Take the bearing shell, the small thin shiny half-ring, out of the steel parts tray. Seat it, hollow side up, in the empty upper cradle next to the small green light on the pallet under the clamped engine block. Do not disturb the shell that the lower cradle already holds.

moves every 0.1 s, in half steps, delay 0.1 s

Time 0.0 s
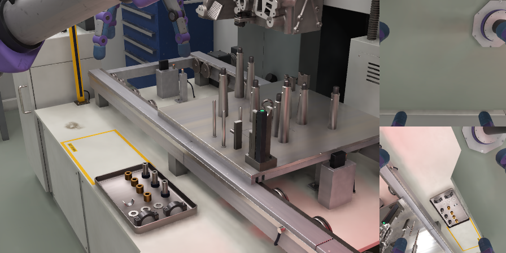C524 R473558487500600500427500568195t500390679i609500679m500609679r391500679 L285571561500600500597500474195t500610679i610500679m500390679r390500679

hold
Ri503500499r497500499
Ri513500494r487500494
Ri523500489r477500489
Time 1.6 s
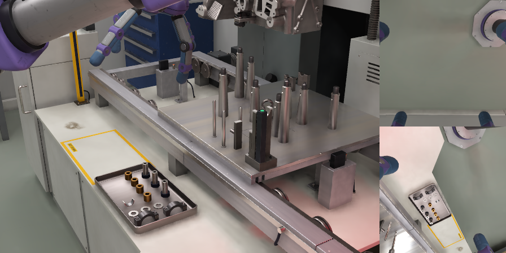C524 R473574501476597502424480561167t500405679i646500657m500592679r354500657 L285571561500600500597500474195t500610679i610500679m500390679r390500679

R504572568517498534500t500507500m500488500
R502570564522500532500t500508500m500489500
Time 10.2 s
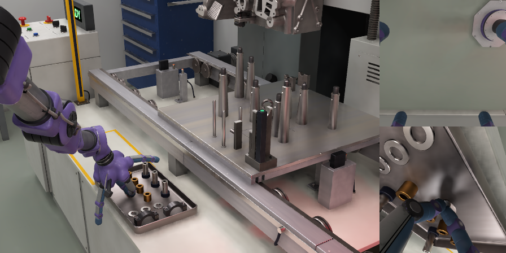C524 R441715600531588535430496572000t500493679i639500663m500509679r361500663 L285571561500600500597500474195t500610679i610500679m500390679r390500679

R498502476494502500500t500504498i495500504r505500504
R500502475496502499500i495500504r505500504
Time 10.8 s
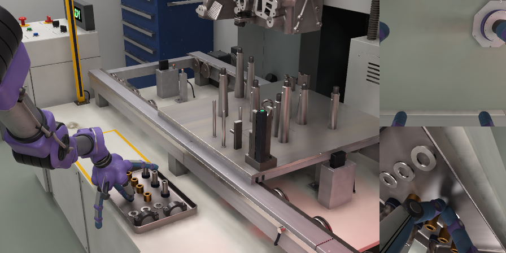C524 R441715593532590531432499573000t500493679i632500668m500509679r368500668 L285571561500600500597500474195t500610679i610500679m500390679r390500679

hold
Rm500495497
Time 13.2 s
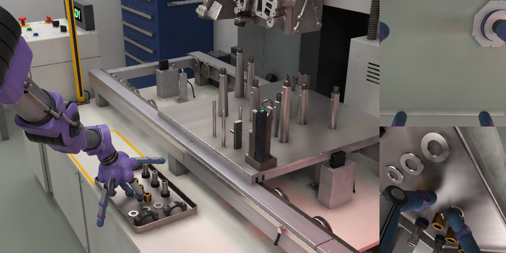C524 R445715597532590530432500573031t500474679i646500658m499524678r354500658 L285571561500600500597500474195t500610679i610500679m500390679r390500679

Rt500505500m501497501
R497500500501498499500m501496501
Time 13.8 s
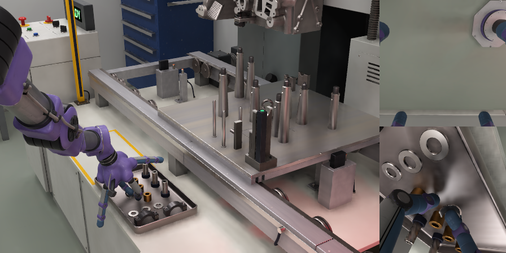C524 R444715598531589532430499571018t500481679i646500658m499518679r354500658 L285571561500600500597500474195t500610679i610500679m500390679r390500679

R494500503503494500500t500506500m501495500
R493500504t500506500m501495500
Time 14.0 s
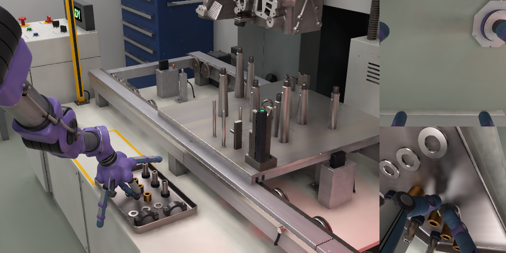C524 R444715598531589534428498570011t500484679i646500658m499515679r354500658 L285571561500600500597500474195t500610679i610500679m500390679r390500679

R494500506501496501500t500506500m501495500
R494500506503494500500t500506500m501495500
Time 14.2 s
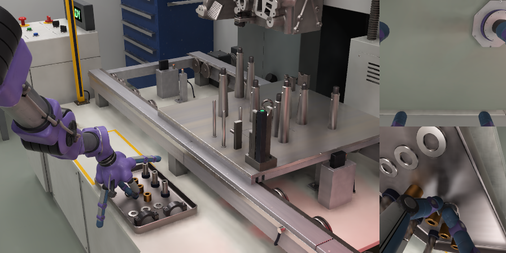C524 R443715599530589535427498569005t500488679i646500658m499512679r354500658 L285571561500600500597500474195t500610679i610500679m500390679r390500679

R496500504501494499500t500501499m501495500
R493500504501494499500t500503498m501497498
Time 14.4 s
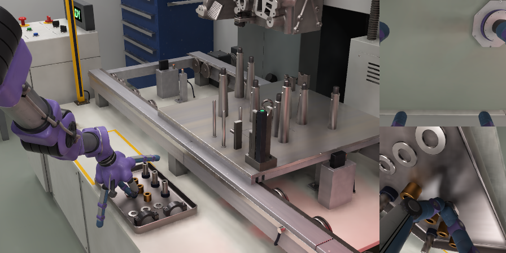C524 R443715599529588536426497567000t500491680i646500658m499509679r354500658 L285571561500600500597500474195t500610679i610500679m500390679r390500679

R493500504503494500500t500505497i495500505m501495497r505500505
R494500497501496501500t500506498i493500506r507500506
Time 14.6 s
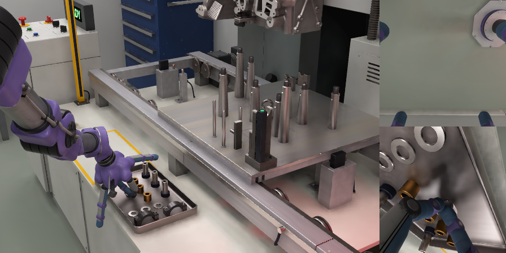C524 R442715600529588537424497565000t500491679i646500658m500508678r354500658 L285571561500600500597500474195t500610679i610500679m500390679r390500679

R491500492499496501500i492500506r508500506
R487500485497496500500i495500504r505500504
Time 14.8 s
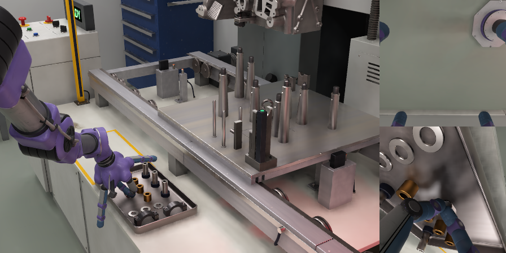C524 R441715599528588538423497564000t500492679i641500662m500508679r359500662 L285571561500600500597500474195t500610679i610500679m500390679r390500679

R484500479496496499500i494500504r506500504
R484500479496496499500i494500504r506500504
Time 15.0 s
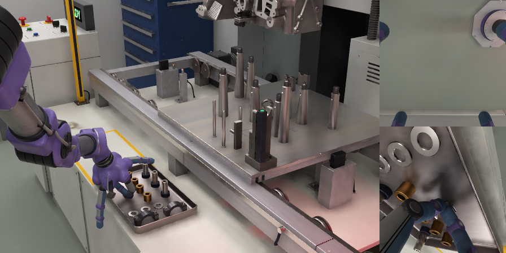C524 R439715597527589537422498563000t500493679i638500664m500508679r362500664 L285571561500600500597500474195t500610679i610500679m500390679r390500679

R487502482496496499500
R488502486497496500500
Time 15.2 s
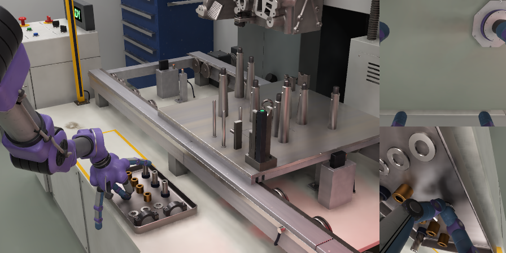C524 R438715595527589536421499561000t500493679i633500667m500508679r367500667 L285571561500600500597500474195t500610679i610500679m500390679r390500679

R491500489
R494500494
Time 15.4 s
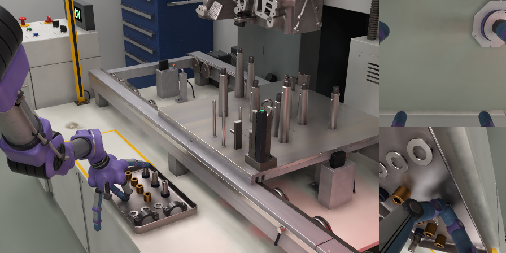C524 R437715594527590536420500560000t500493679i632500668m499508679r368500668 L285571561500600500597500474195t500610679i610500679m500390679r390500679

hold
hold
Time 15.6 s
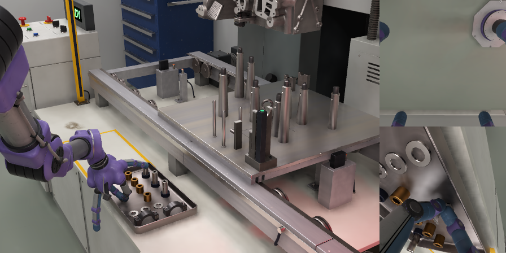C524 R436715593526590536420500560000t500493679i632500668m499508679r368500668 L285571561500600500597500474195t500610679i610500679m500390679r390500679

Rt500503498
R499502499499500501500m501496498
R499500496494500503500
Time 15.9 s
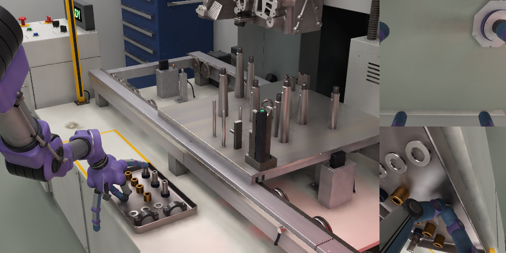C524 R436715593526590536420500560000t500493679i632500668m499508679r368500668 L285571561500600500597500474195t500610679i610500679m500390679r390500679

R500500492492502506500t500503498
R498500487490504507500t500502498
